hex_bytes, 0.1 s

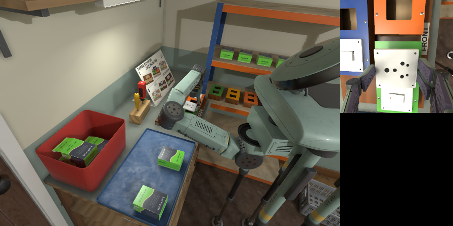R 171 671 984, -5 99 15, 94 10 -33, 74. Base. Camera 788, 4 60 80, 100 -6 0

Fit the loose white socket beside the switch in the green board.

7F980180E800800800757800800800
